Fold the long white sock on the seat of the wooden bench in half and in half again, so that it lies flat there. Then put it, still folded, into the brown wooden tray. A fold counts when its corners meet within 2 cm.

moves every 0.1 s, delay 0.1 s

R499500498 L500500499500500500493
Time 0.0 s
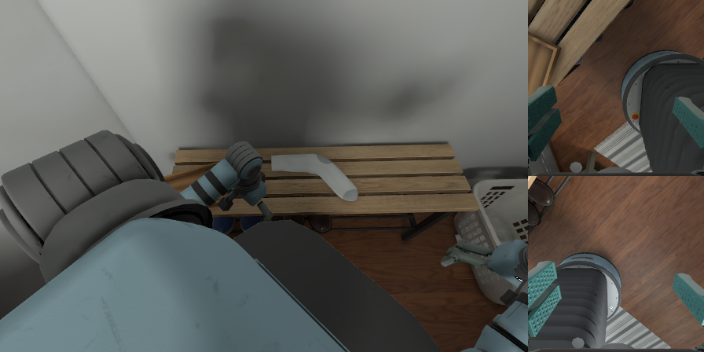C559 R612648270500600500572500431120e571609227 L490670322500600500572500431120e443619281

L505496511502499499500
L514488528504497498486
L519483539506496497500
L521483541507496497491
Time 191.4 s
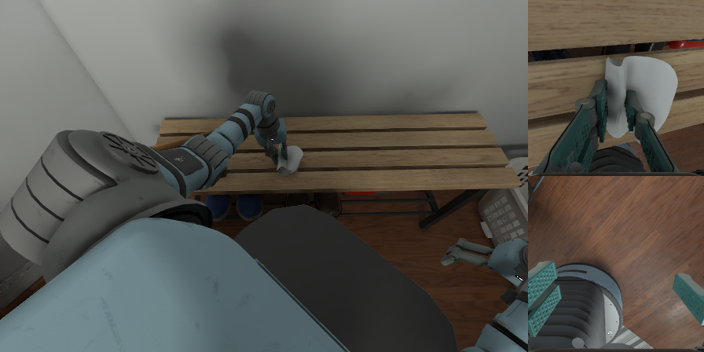C559 R612648271500600500572500431120e571609228 L512675369526597500597474499019e469607315

L501500497
L500492497
L501482497500500500494
L500476498
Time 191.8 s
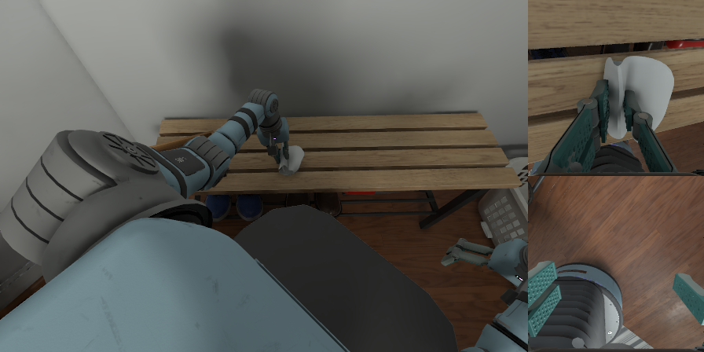C559 R612648270500600500572500431120e571609228 L514673368525597500597475499015e469607315

L498472499
L493471499
L487470499
L484468499
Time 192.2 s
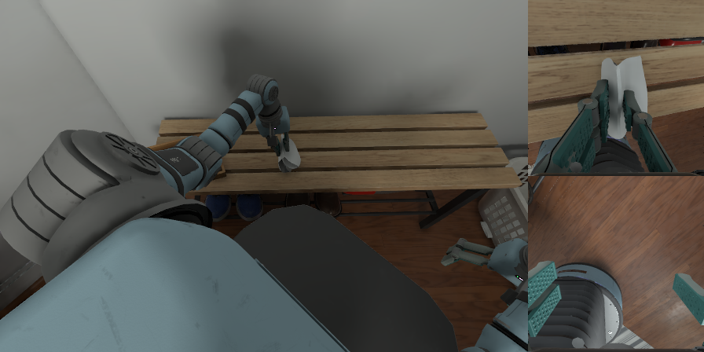C559 R612648270500600500573500431120e571609228 L513662368525597501597475499015e464607315

L484469499
L490481499
L496494499
hold
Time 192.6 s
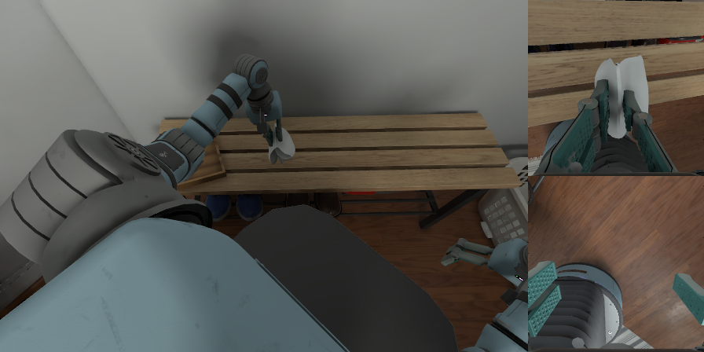C559 R612648271500600500573500431120e572609228 L507650368525597500597475499015e457604318

hold
hold
hold
hold
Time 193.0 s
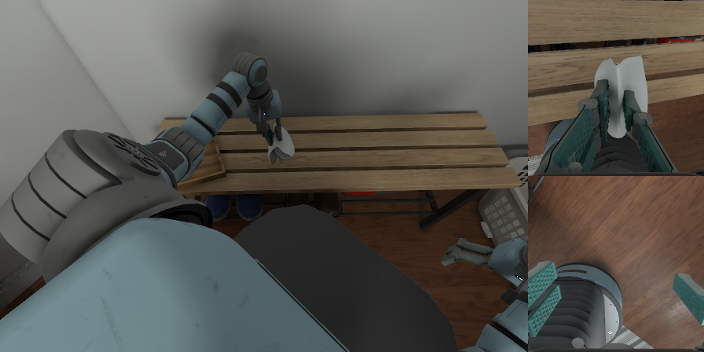C560 R612648270500600500572500431120e571609227 L507650368525597500597475499015e457604318

hold
hold
L480499503500497499500
L460497508500494499500
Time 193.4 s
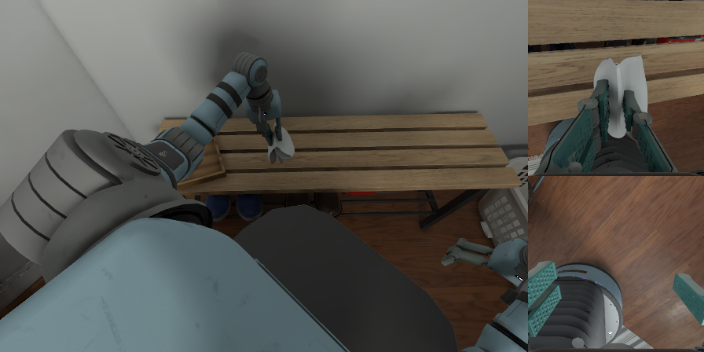C560 R612648270500600500572500431120e571609227 L507650368525597500597475499015e457604318

L452497510500493500500
L452498510500494500500
L453497509500494500500
L454497509500493501500
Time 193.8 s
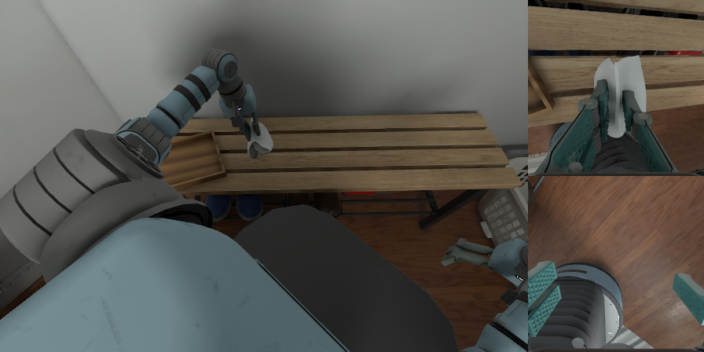C560 R612648270500600500572500431120e572609227 L489649372526596502596474507015e439597319

L452497509500492501500
L452498508500493501500
L455499506500493501500
L459503503500493501500
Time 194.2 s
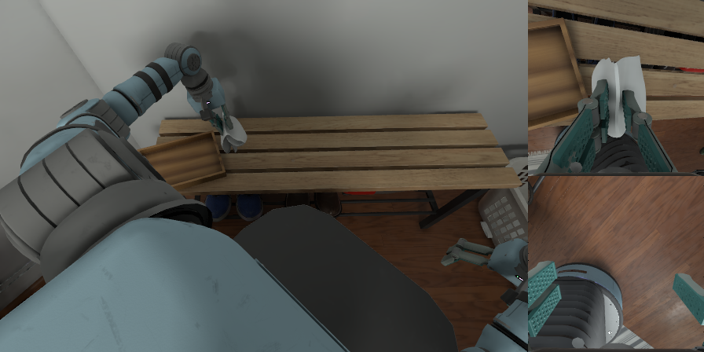C560 R612648270500600500572500431120e572609227 L468648377526597504595474517014e425586319

L465511498500493501500
L472518493500493501500
L475521491501494501500
L475521489500495501500
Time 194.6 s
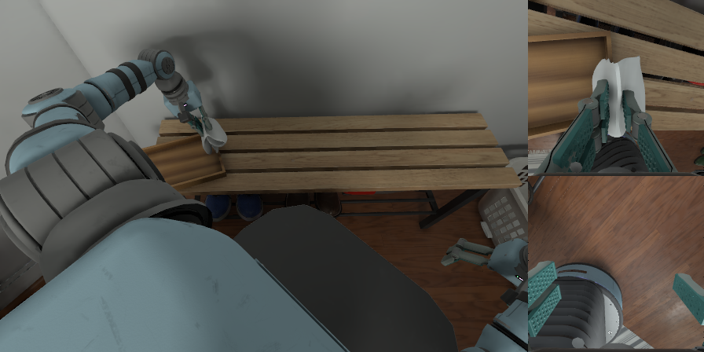C560 R612648270500600500573500431120e572609227 L453652378525597507593474526014e418580317

L475517487500497501500
L475515485
L475514485
L475514486500499500500
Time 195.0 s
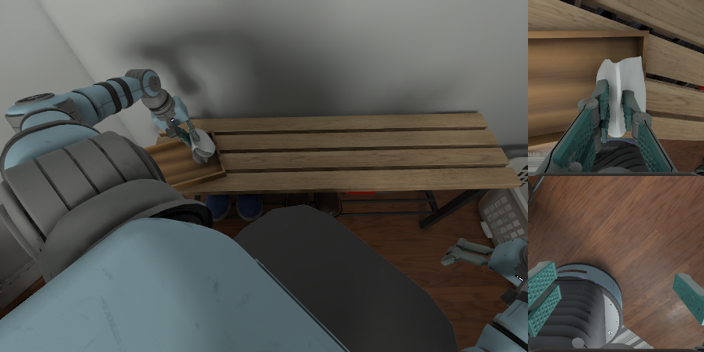C560 R612648270500600500573500431120e572609227 L442661373524597508592475530014e414580314

L475514487
L478513487
L480513488
L482512489
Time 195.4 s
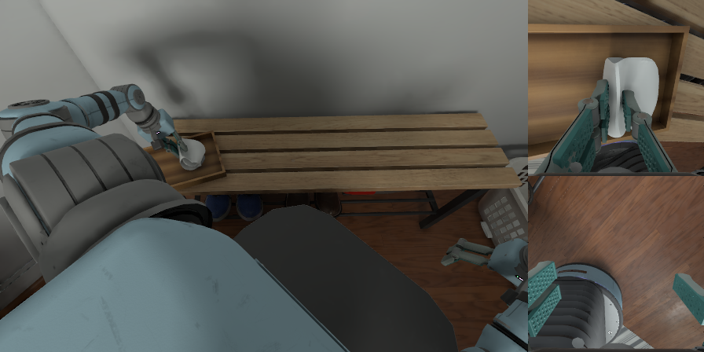C560 R612648270500600500573500431120e572609227 L432668368525597508592474531014e412580311

L484511489
L486510491500500500500
L491506494
hold
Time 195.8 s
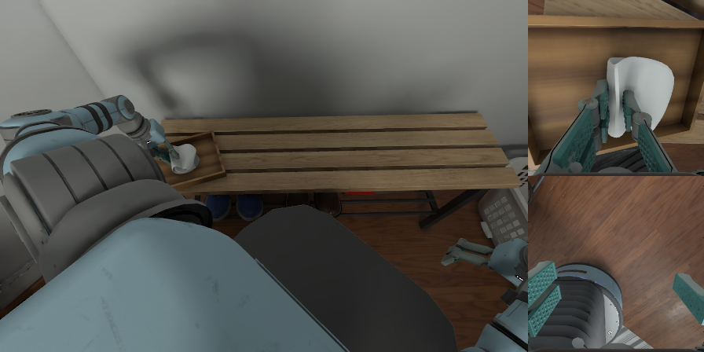C559 R612648270500600500572500431120e571609228 L425672365525596509591473531014e412583309

L499501497
L499501497
hold
hold
hold
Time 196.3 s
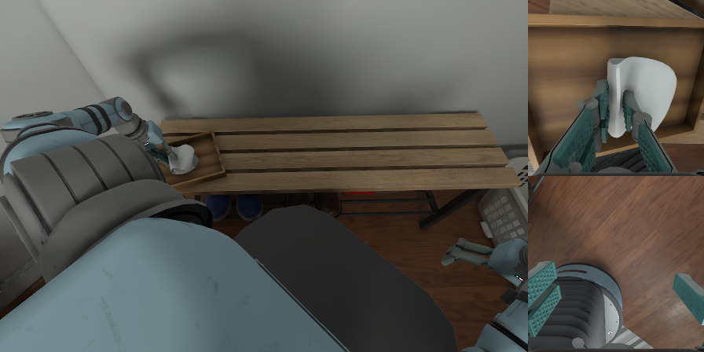C559 R612648271500600500573500431120e571609228 L424673365525596509591473531014e412583309

L496503496500500501512
L493504495500500501528
L493504496
L492504496500501501524
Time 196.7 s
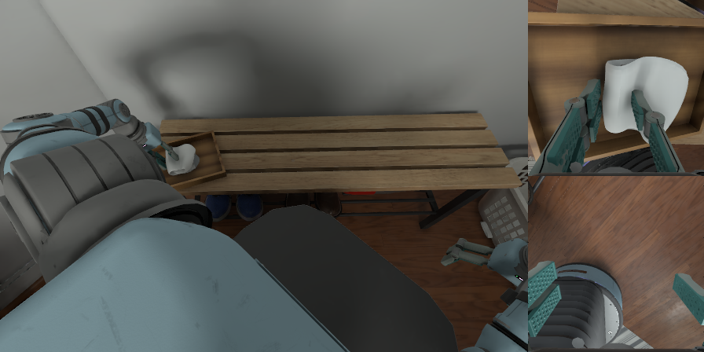C559 R612648271500600500573500431120e571609228 L422674364525596509591474531042e413584308

L492504495
L492503496500500501509
L495494497499499502500
L498484497499500504500
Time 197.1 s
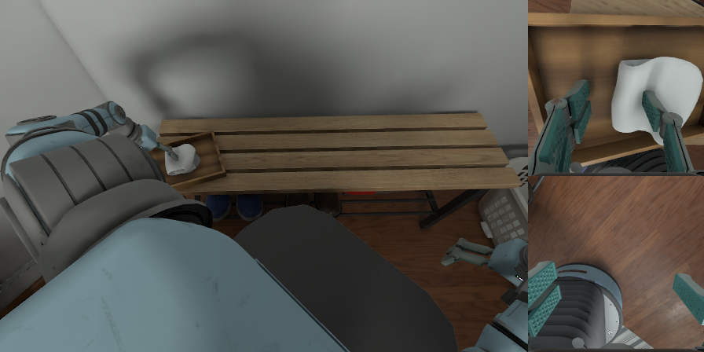C559 R612648270500600500572500431120e571609227 L419675363524597508592474531060e413585308

L499479498499500505500
L502477498498500504504
L508477499497500506500
L514479502497500507500
